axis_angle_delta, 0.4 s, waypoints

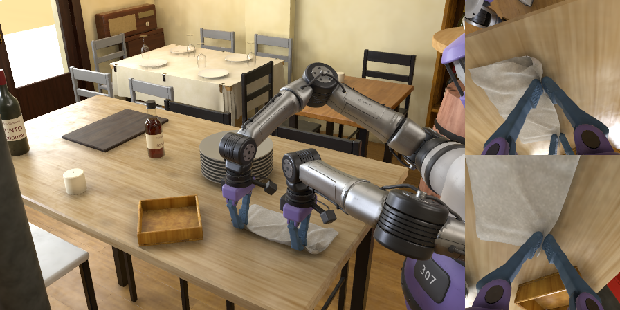R 548 -260 20, -1 0 -100, 71 71 -1, 2. L 429 -140 21, 0 0 -100, 71 71 -1, 2. Camera 738 740 711, -15 -88 -44, -98 19 -3

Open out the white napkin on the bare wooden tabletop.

right position: 0.3 0.4 -0.6; rotation: 0.09 -0.56 0.82 0.6; gripper: 0.5
left position: 0.2 0.2 -0.6; rotation: 0.16 -0.98 0.10 0.2; gripper: 0.6
